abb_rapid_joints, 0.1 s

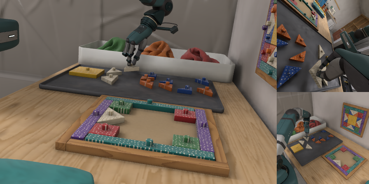R joints -40 65 52 102 162, 476 343 849, -16 11 -98, -58 -81 1, 2, tips 15 35 125, 16 58 126, 6 44 73. Torso joints 591. Base. Camera 586 -661 1033, -7 96 -28, 99 10 9
MoveAbsJ [-39.9,65.2,51.7,101.8,161.9], vmax, fine, tool0;
g_MoveTo 1.6;
Set_thumb [15.0,34.6,124.5];
Set_index [16.1,58.5,126.0];
Set_middle [6.2,43.8,72.8];
Set_torso [590.9];
Set_base [0.0,0.0,0.0];

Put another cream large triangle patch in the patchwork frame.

MoveAbsJ [-39.9,65.1,51.6,102.2,161.9], vmax, fine, tool0;
g_MoveTo 0.0;
Set_thumb [15.0,39.6,123.5];
Set_index [16.9,53.1,124.0];
Set_middle [6.2,43.8,69.8];
Set_base [-0.2,0.0,0.0];
